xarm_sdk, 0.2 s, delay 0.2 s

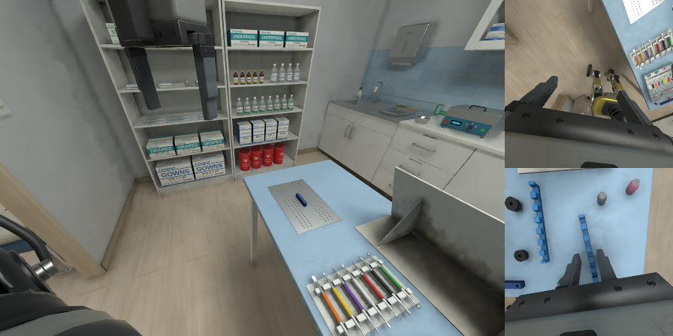R 349 -640 51, 16 25 -96, 84 -54 0, 30. L 306 263 473, 0 0 -100, 0 -100 0, 110. Base. Camera 119 41 535, 74 38 -55, 46 -89 0
right.set_servo_cartesian([349.0, -640.4, 50.9, 179.8, -17.0, 57.7])
right.set_gripper_position(231)
left.set_servo_cartesian([305.7, 263.1, 472.8, 180.0, 0.0, 0.0])
left.set_gripper_position(850)
base.move(0.0, 0.0, 0.0)

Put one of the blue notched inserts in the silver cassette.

right.set_servo_cartesian([349.2, -640.5, 26.6, 179.8, -17.0, 57.2])
left.set_servo_cartesian([306.0, 262.9, 472.8, 180.0, 0.0, 0.0])
base.move(-0.2, -0.1, 0.0)
